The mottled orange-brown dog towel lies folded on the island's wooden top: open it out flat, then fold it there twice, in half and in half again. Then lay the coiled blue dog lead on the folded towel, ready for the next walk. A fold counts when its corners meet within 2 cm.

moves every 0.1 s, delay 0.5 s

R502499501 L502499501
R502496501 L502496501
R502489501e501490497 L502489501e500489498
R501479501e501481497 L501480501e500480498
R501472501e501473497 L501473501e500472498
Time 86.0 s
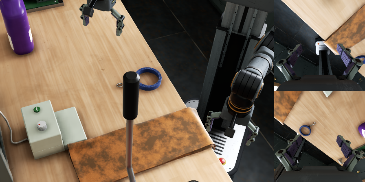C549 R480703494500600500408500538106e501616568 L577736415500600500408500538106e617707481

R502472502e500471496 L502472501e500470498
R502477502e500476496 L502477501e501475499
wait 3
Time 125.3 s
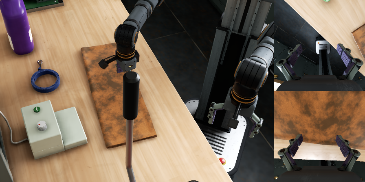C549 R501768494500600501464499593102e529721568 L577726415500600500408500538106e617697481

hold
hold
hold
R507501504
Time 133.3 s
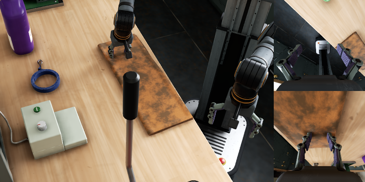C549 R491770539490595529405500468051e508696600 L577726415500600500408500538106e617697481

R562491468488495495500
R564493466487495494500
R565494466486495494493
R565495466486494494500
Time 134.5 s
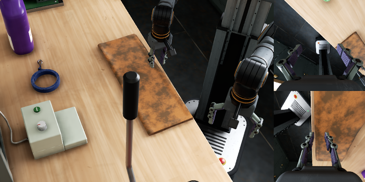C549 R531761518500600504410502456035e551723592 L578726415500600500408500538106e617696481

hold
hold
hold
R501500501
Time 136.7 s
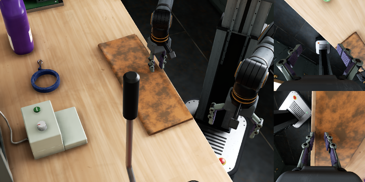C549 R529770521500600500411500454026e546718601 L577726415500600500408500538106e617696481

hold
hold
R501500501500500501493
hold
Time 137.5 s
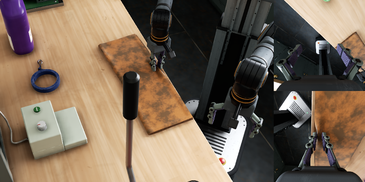C549 R529770521500600500411500454015e545717601 L577726415500600500408500538106e617696481

R501500500500500500495
hold
hold
hold
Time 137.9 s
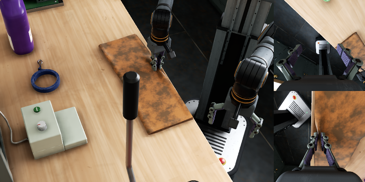C549 R529770521500600500411500454009e546718601 L577726415500600500408500538106e617696481

hold
hold
hold
R501499501
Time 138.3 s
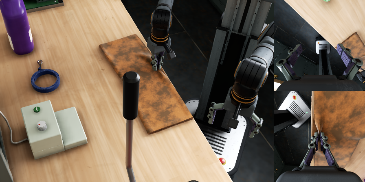C549 R529770521500600500411500454005e546718601 L577726415500600500408500538106e617696481

R500494501
R499487500
R498482499
R498481499
R499485499
R500491500
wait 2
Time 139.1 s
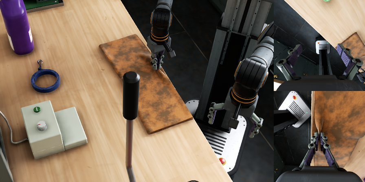C549 R529767521500600500411500454005e544717601 L577726415500600500408500538106e617696481

hold
R491483495505500496500
R481467490510500492500
R470454486511501489500
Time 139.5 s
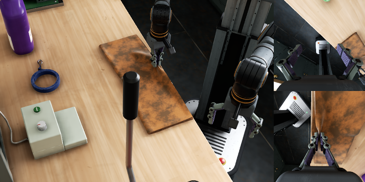C549 R528764521500600500411500454005e540716601 L577726415500600500408500538106e617696481

R464451484509501489500
R458454482504501492500
R454459480500501496500
R450467479498501498500
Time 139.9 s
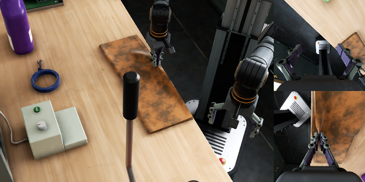C549 R526759519504600505411506454005e534716598 L578725415500600500408500538106e617696481

R448475477497501499500
R445484476497501499500
R443492474497501499500
R443500474498501499500
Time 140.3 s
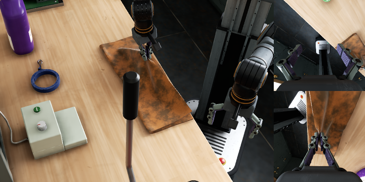C549 R512746513512599510412516455005e511706588 L577726415500600500408500538106e617697481

R444508474498501499500
R446515475499501499500
R448522476500501499500
R451530477501500498500
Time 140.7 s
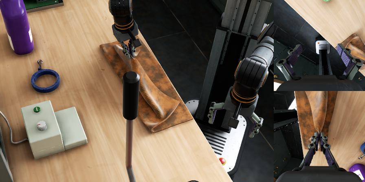C549 R498741506515599507412516456005e503701580 L577726415500600500408500538106e617697481

R456536478502500499500
R465537482
R474534486
R481532490501499502500
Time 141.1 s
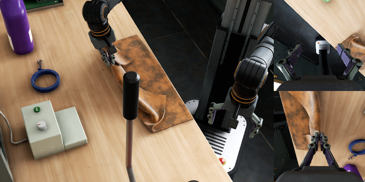C549 R478746497518598506412519457005e504704567 L577725415500600500408500538106e617697481

R484532492
R485533493
R486532493501500501514
R491523495501500501513
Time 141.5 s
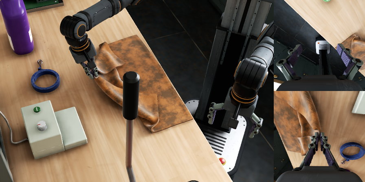C549 R466757491520598508412522457005e506704551 L577726415500600500408500538106e617697481

R496512497500500502528
R498504498
R497500498500499503529
R495499498
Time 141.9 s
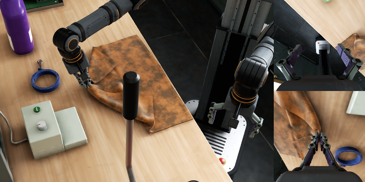C549 R461766488520598508412522457005e507701542 L577725415500600500408500538106e617697481

R494496497500499502508
R495485497500500501500
R497473500501500500500
R506463507
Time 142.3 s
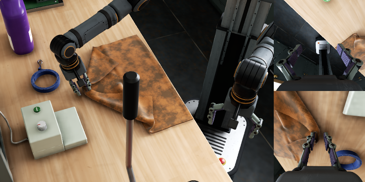C549 R459769487519598508412521457046e507699538 L577725415500600500408500538106e617697481

R517461516502500500500
R532466528
R542472538503500499500
R550479545
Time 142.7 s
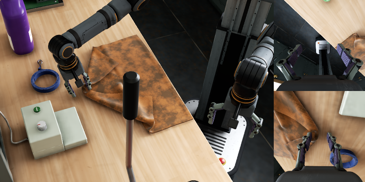C549 R457766486518598509412520457050e506697536 L577726415500600500408500538106e617697481

R553483547504501499497
R553488547505506502507
R552492545505512506490
R551497544506516509496
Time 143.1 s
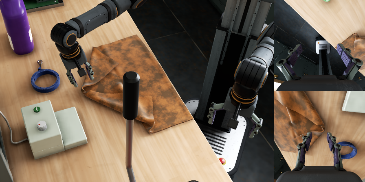C549 R465755494517598510412520458050e506703550 L577726415500600500408500538106e617697481

R550500544507518511493
R550502544508518512500
R548503542508517512500
R536502531507513509500
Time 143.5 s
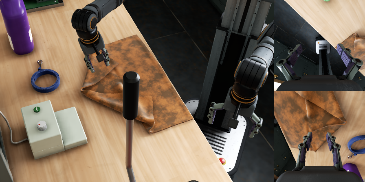C549 R479751507512598513408516465047e504704572 L577726415500600500408500538106e617697481

R522501519504508505500
hold
hold
R502499502
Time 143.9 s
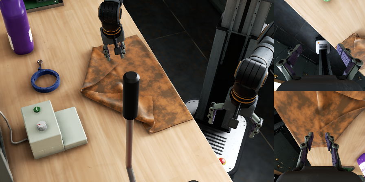C549 R494752520501598519402505483040e503696589 L577725415500600500408500538106e617697481

hold
hold
hold
hold
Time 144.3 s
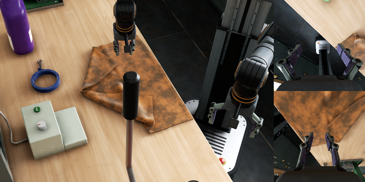C549 R497752523499598521401502488040e503695592 L577726415500600500408500538106e617697481

hold
hold
R501498502
hold
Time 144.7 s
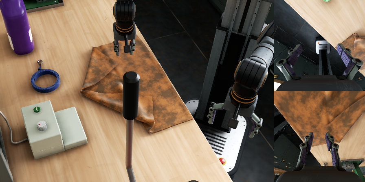C549 R497752523500598521401502488040e503695593 L577725415500600500408500538106e617697481

hold
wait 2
R491513505498500500500
R481527508495500501500
R475538511492500501500
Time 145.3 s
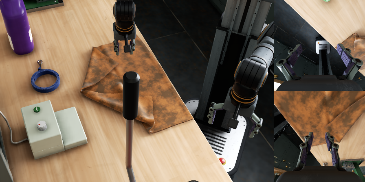C549 R497752523500598521401502488040e503694593 L577726415500600500408500538106e617697481

R477539511491500501500
R484535509491500501500
R492528505492500501500
R497519503
hold
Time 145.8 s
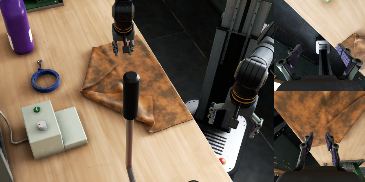C549 R494757524500598519401502488040e501691595 L577726415500600500408500538106e617697481

R501503501
R501500501499500500490
hold
hold
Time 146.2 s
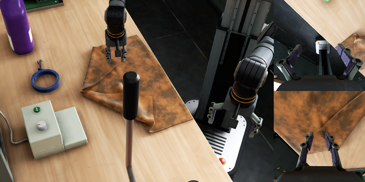C549 R488769527499600510401501488040e501688598 L577725415500600500408500538106e617697481

hold
hold
R502498501500500500490
hold
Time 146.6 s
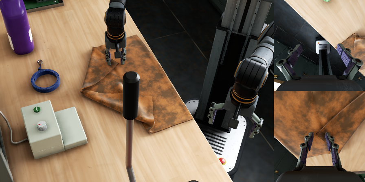C549 R488770527499600509401500488040e502688599 L577726415500600500408500538106e617697481

hold
hold
hold
hold
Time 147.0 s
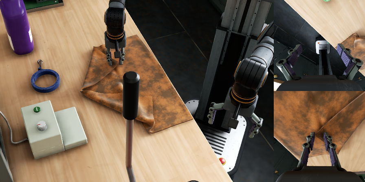C549 R488770527499600508401500488025e501688599 L577726415500600500408500538106e617697481

hold
hold
R501499501
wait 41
R501499501500500501490
hold
hold
R502499501500500500500
hold
hold
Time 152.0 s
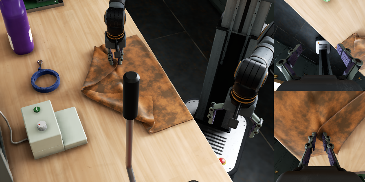C549 R488770527499600509401500488020e502688599 L577726415500600500408500538106e617697481

hold
R501499501500500500495
R501499501500500500495
R501499501500500500495
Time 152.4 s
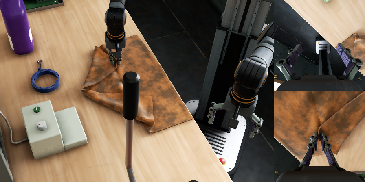C549 R488770527499600509401500488010e502689599 L577726415500600500408500538106e617697481

hold
hold
hold
R501499501500500500490
hold
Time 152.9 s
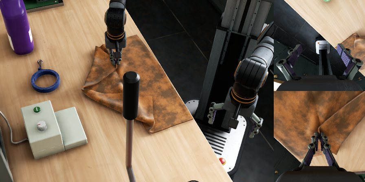C549 R488770527499600509401500488005e502689599 L577726415500600500408500538106e617697481

hold
hold
hold
hold
hold
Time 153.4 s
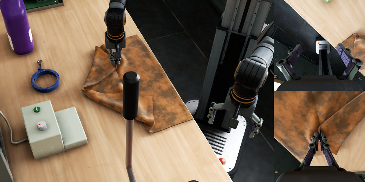C549 R488770527499600509401500488004e502689599 L577726415500600500408500538106e617697481

hold
R500493501501500500500
R498484500503500500500
R497480500
R498484500503500500500
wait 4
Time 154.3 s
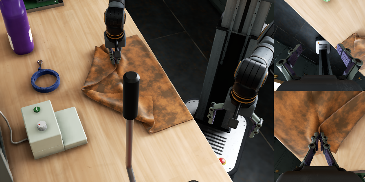C549 R488767527499599511401500488004e500687598 L577726415500600500408500538106e617697481

R488485502503503498500
R475473502506507496500
R460466503505511494500
R451469504503515493500
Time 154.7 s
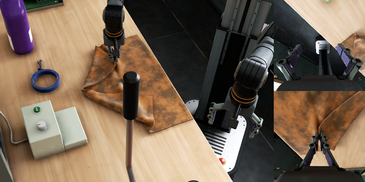C549 R487765527499599512401501488004e500686597 L577726415500600500408500538106e617697481

R445477506498517494500
R442485507494518495500
R441494508491519496500
R440502508490519496500
R441511508491518496500
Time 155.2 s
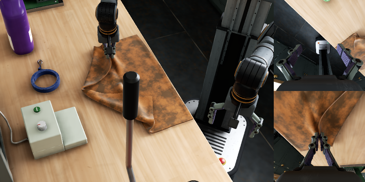C549 R477758527506598517400506497004e495681593 L577726415500600500408500538106e617697481

R445519507492517496500
R454526506494513497500
R464529504496510498500
R473530503
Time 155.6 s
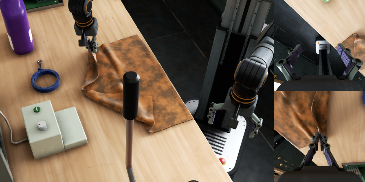C549 R461755528514599510402513514004e493677591 L577726415500600500408500538106e617697481

R481529502499503500514
R489521501
R495511501500500501529
R496503501500500502500
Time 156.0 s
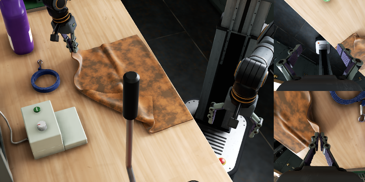C549 R442761530520598497407520530004e495689580 L577726415500600500408500538106e617697481

R494499503500500502537
R493499504
R493496504500500501515
R496483502
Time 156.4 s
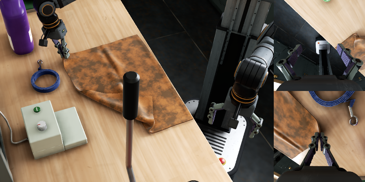C549 R437768531522598495408522532008e495692569 L577726415500600500408500538106e617697481

R500469501
R513461495
R528461488
R545468479
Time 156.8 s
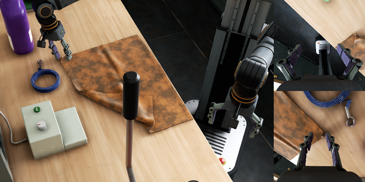C549 R434769531520598495408521532050e495692566 L577725415500600500408500538106e617697481

R557474472
R565480468
R568483466
R568487467499498498500
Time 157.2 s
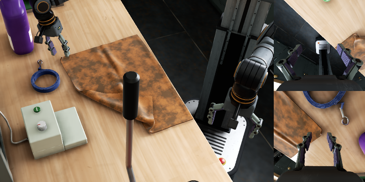C549 R434761531519598495408520533050e494689574 L577726415500600500408500538106e617697481

R565490468499495499503
R559492471498489501500
R553495473498483502496
R548497475498478503500
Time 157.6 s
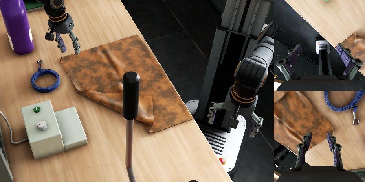C549 R450753522518598496407519532050e494684586 L577725415500600500408500538106e617697481

R546499476498476504493
R545500476497475504500
R544501476497475505497
R544502476497475505500
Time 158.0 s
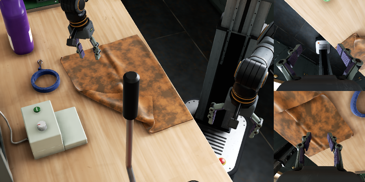C549 R468750513518598496405518526053e495686587 L577726415500600500408500538106e617697481

R545502476497476505500
R545502476497476505500
R545503476497476506497
R545503476497475506500
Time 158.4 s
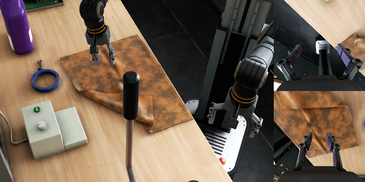C549 R482751505514599498401514501045e501697583 L577726415500600500408500538106e617697481

R545503476497475506500
R545503477496475506500
R545503477495476507500
R545503478495476507500
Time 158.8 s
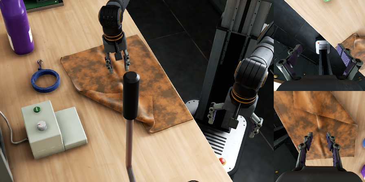C549 R497752497509600498404508472042e513711575 L577726415500600500408500538106e617697481

R543503479496477507503
R532501485497483505500
R519500491
R508499497499495502495
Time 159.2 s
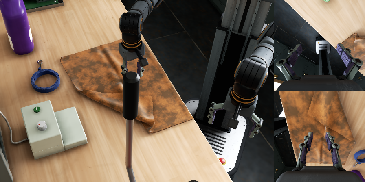C549 R511753489503600496415500447042e531722566 L577726415500600500408500538106e617697481

hold
R500500501500499500500
hold
R501499500
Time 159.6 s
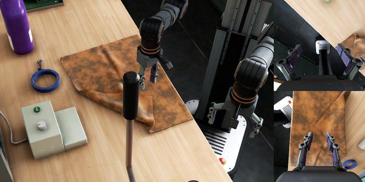C549 R521754484499600492427494432045e549727560 L577726415500600500408500538106e616697481

hold
hold
hold
hold
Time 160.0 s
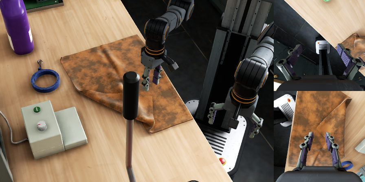C549 R522755484498600492429493430040e551727560 L577726415500600500408500538106e617697481

hold
R500519498504499499500
R499538496508498498500
R499546496508498498500
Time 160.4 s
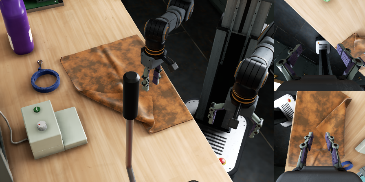C549 R522754484498600492429493430040e551727559 L577726415500600500408500538106e617697481

R499541498506499499500
R500526500
hold
R501505502
R501501501499500500490
hold
